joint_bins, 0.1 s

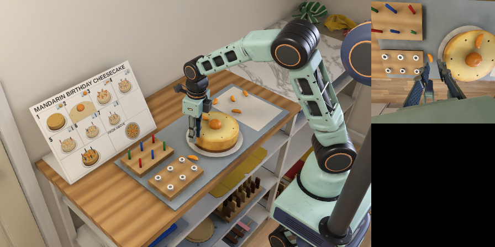R joints -40 24 -33 109 16 51 -18, 469 96 122, 1 0 -100, 29 -96 1, 25. Torso joints 380. Base. Camera -165 855 1016, 51 -57 -65, -74 -67 1

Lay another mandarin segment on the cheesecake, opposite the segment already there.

129 132 130 132 132 121 125 47 128 128 128 128
